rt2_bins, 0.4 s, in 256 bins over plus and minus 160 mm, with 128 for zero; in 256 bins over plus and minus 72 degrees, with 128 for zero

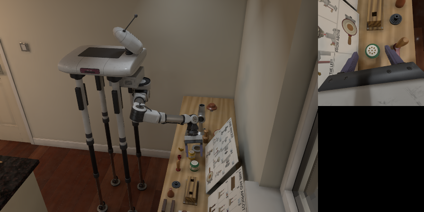R 661 -325 99, 17 -61 -78, -97 -25 -1, 78. Base. Camera 760 -1635 1235, -20 84 -51, 98 22 -3

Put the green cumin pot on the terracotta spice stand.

0 131 118 95 128 128 128 75 128 128 128
